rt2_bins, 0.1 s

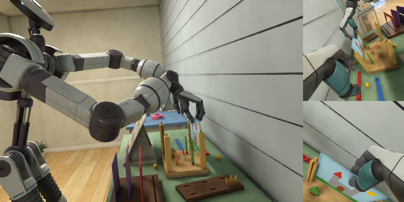R 815 6 998, 5 0 -100, 100 5 5, 0, tips 22 47 153, 30 67 154, 5 66 154. L 796 296 1003, 4 -13 -99, -30 94 -14, 44, tips 21 -25 153, 29 -90 154, 6 -90 154. Base. Camera 555 -1224 1252, 4 99 -11, 100 -5 -9

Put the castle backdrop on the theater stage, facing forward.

0 128 128 126 128 128 128 255 128 128 128 128 128 128 128 128 128 128 128 128 128 128 128 160 128 128 128 128 128 128 128 128 128 128 128 128
